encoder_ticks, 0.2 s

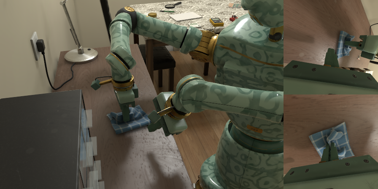R joints -23 118 48 111 137 -99 109, 532 -346 824, 0 0 -100, -63 -78 0, 3. L joints 124 -5 -92 69 -84 64 -156, 567 -213 862, -1 -61 -79, -49 -69 53, 0. Torso joints 91. Camera 1085 144 1388, -67 -51 -54, -58 81 -4
1787,3389,2594,3305,3611,926,3290,3,3457,1987,996,2837,1088,2780,273,0,91

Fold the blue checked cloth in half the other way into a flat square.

1806,3380,2589,3312,3623,909,3294,3,3458,1987,996,2837,1088,2780,273,0,91
